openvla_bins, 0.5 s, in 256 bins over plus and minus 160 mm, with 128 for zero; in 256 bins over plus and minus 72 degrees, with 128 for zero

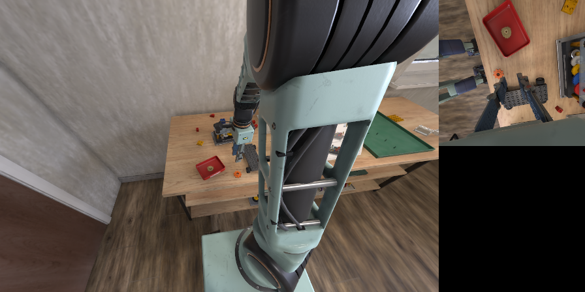R 78 40 653, 0 67 75, -26 -72 64, 30. Base. Head -8 48. Camera 605, 0 -67 -74

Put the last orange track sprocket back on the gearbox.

133 177 133 128 128 128 55 128 128 128 128 128
